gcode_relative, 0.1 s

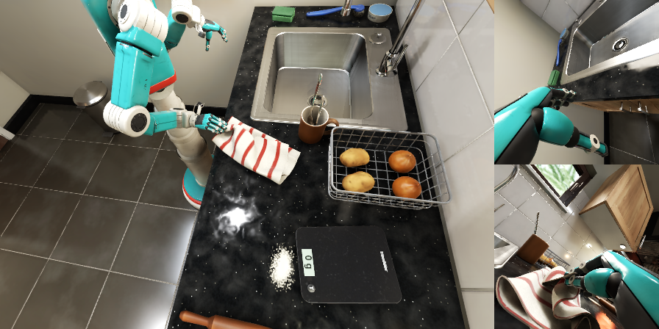R 102 -286 48, 61 -62 -50, 13 -54 83, 0, tips 9 29 83, 15 33 83, 2 34 84, -9 28 81, -18 30 72. L 253 -25 129, 0 0 -100, -100 0 0, 63, tips 10 8 81, 14 -69 82, 3 -70 83, -8 -70 80, -19 -69 68. Camera -58 -731 625, 21 43 -88, 81 -58 -9

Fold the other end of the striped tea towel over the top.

T1 G91 G1 X-0.9 Y0.1 Z-0.6 A-0.1 B0.3 C0.4 S0.4
